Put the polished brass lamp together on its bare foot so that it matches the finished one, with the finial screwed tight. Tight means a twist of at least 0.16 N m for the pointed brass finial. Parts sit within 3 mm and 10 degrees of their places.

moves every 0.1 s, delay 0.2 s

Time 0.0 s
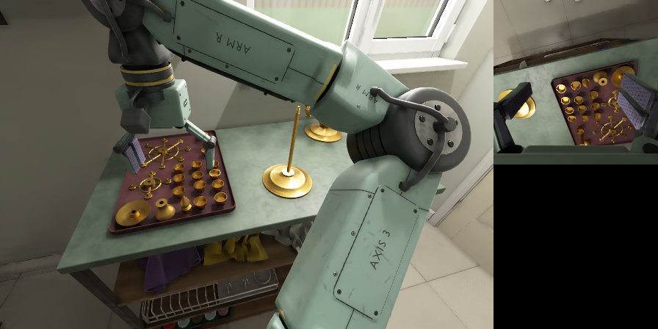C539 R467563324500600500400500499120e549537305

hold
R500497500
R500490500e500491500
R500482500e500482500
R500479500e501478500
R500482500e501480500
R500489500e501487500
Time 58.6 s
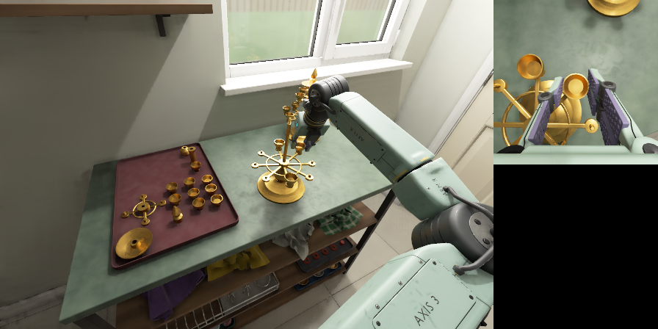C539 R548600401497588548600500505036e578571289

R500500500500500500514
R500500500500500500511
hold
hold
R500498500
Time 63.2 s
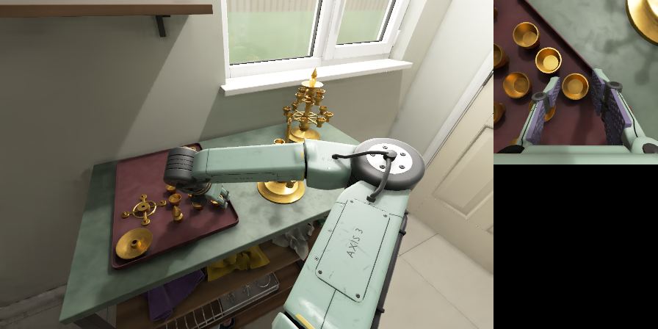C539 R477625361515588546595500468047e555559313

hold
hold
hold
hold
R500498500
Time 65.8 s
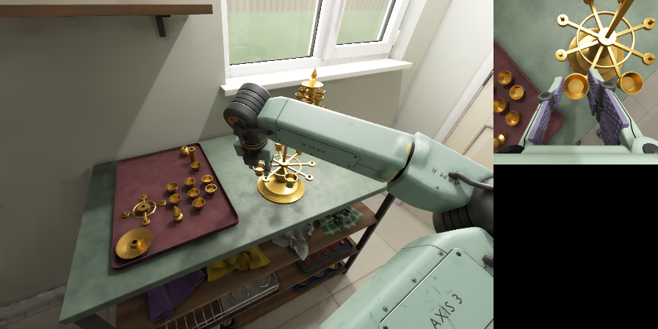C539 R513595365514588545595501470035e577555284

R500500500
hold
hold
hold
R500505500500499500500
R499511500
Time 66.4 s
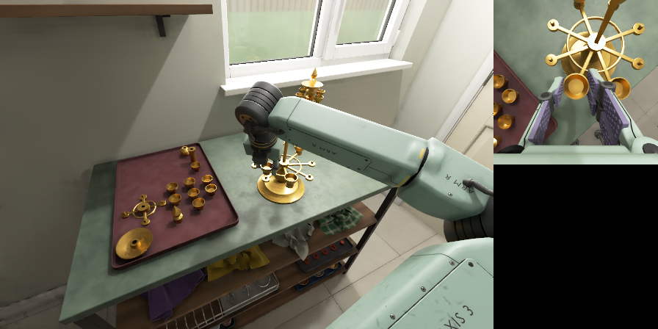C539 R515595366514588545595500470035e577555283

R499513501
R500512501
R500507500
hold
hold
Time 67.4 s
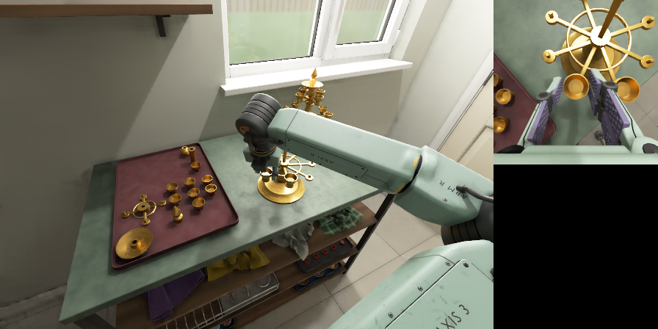C539 R515600366514588546596500470043e578558284

R500489500
R498479499
R489477497500497500500
R478482494500493500500
R465491491500489500500
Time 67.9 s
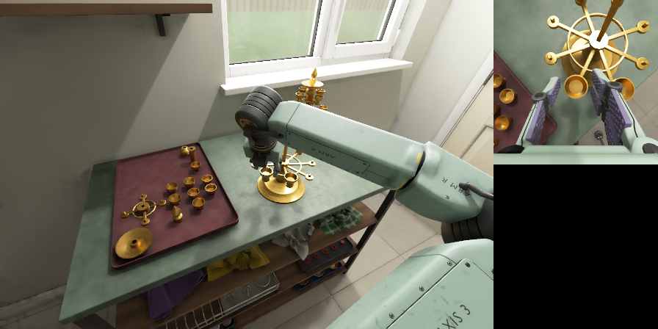C539 R514594366514588546596500471048e576555284

R455498489500486500500
R449506489500484500500
R450513491500483500500
R451520492500482500500
R452524493500482500500
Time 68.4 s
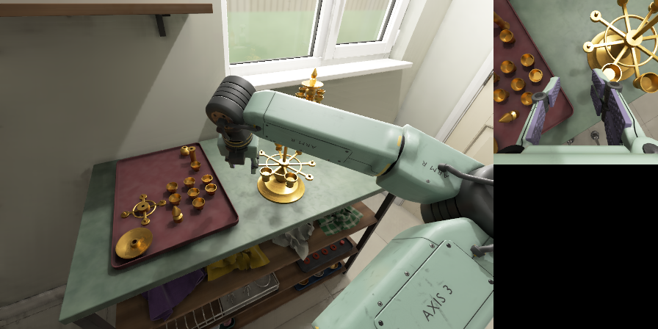C539 R493592361503588548600500494048e570554294

R455526495500483500500
R457527496500484501500e484516526
R465523497500487501500
R474518497500490501500
R487510499
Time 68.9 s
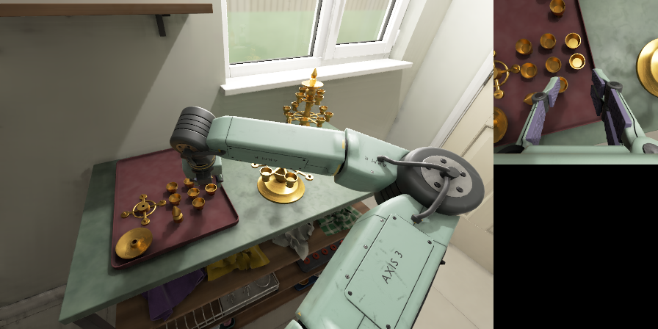C539 R471604358490588547598499522048e563558305

R496503499500498500500
R500500500
hold
hold
hold
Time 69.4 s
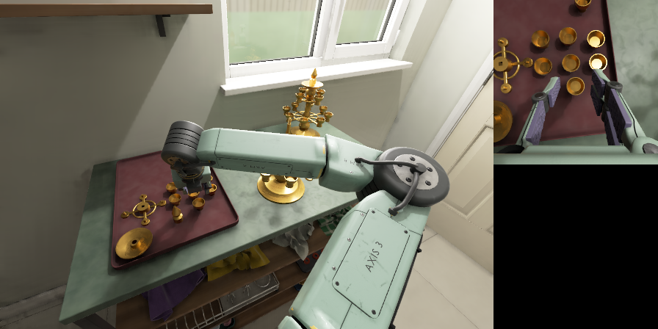C539 R464609357485588545595500531048e560561309

R501500500
hold
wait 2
R500506500
R499512500
R499516500
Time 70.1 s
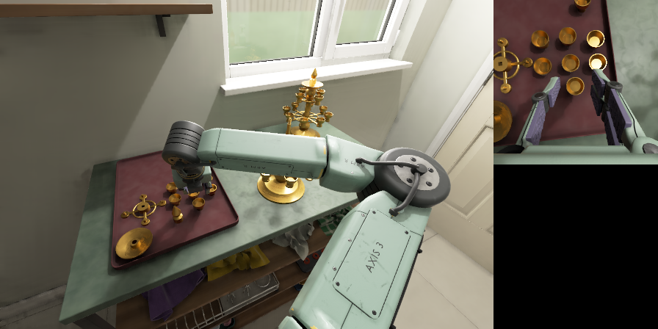C539 R464609357485588546595500531048e561561309

R500519500
R501520500
R500520500
R500519500
R500519500
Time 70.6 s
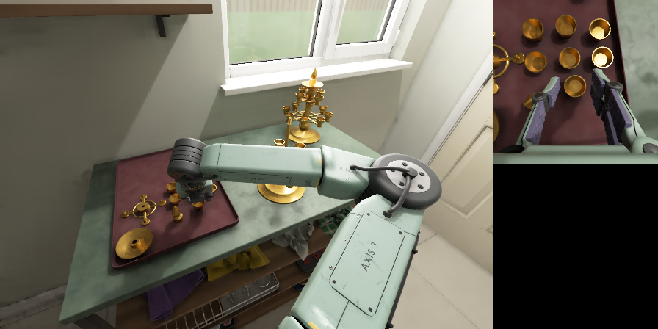C539 R464619358485588545595500531048e561565310

R500511500
hold
R500500500
hold
R500500500500500501480
hold
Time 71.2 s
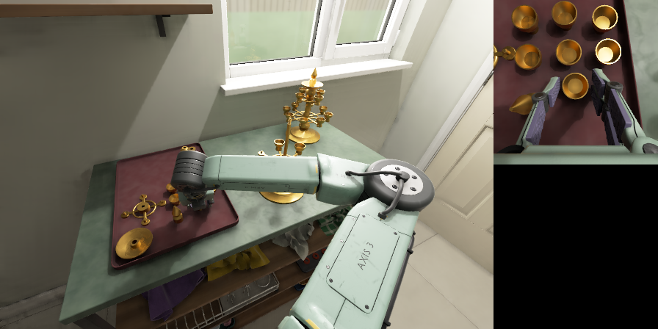C539 R464625358485588546595500531048e561568311

hold
hold
hold
hold
R500499500
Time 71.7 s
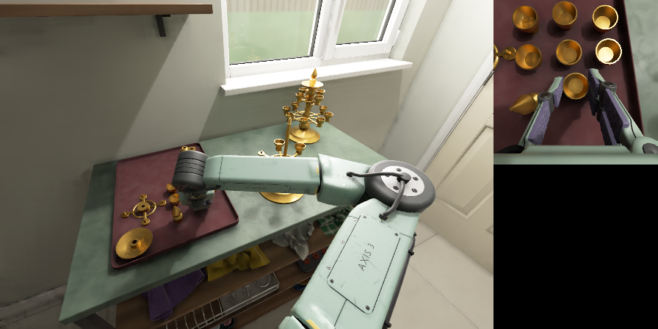C539 R464625358485588546595501531036e561569310

R500490500
R500478500
R500466500
R500461500
R500466500
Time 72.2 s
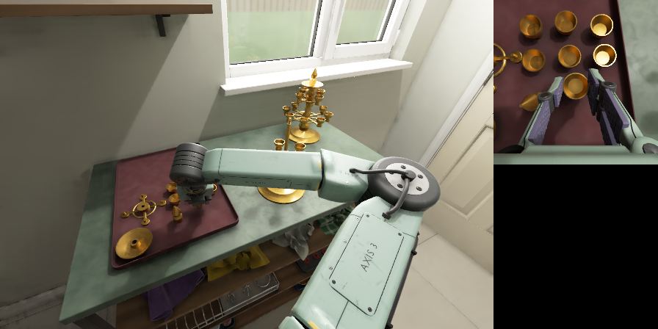C539 R464619357484588546595501531036e561566310

R500475500
R500487500
hold
hold
hold
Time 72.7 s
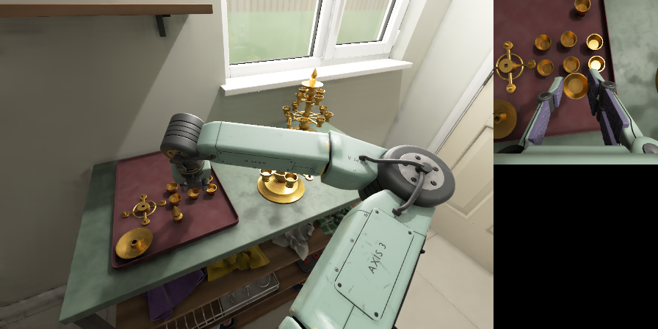C539 R464605357485588545595500531036e561560308

hold
R506496513500494499500
R514492527499487499500
R520489538498480500500
R524486545499476500500
R527486547499474499500
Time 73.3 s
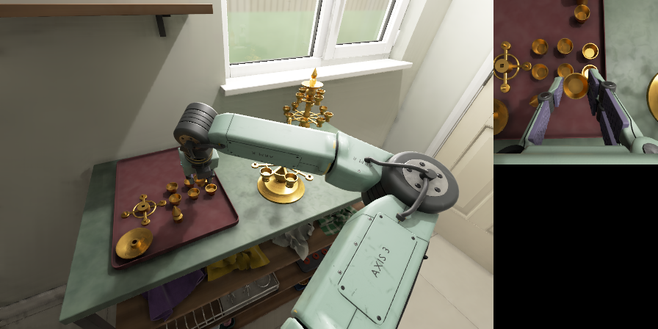C539 R468603365480588542590500544036e562562307

R529486547500473499500
R531487545500472499500
R535488543500472499500
R540490538501471499500
R545493532501470500500
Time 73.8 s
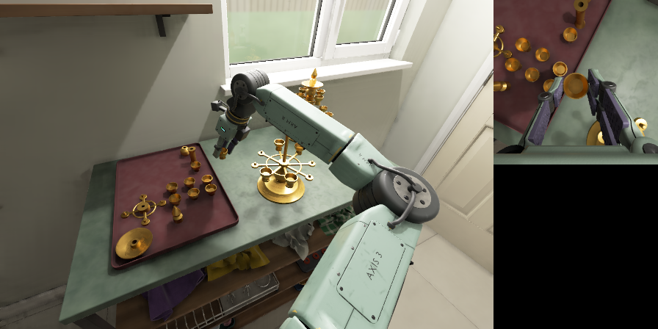C539 R485595392462589523554501584036e561572311

R550497521501471501500
R552502510501473501500
R546504501501479501500
R533505495500486501500
R517503495500493500500
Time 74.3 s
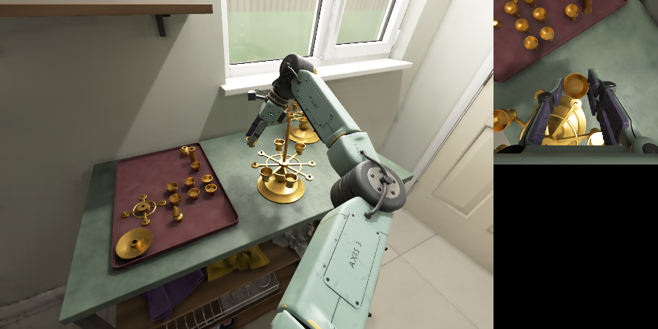C539 R509594401453588504510501599036e555573316

R506501498
R501500500500499499500
hold
hold
R499502501
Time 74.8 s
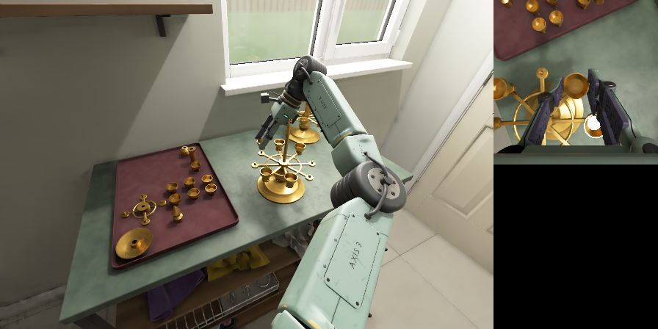C539 R515595400452588500501501600036e556573316

R498504501
R499507501
R500509500
R500509500
R500508500
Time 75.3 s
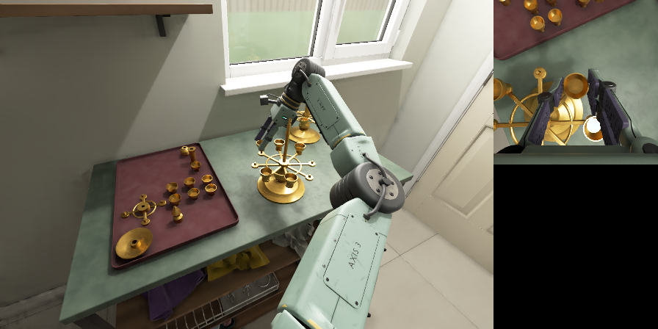C539 R515598400452588500501501600036e556575316

R500505500
hold
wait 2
R500500500500500500515
R500500500500500500511
hold
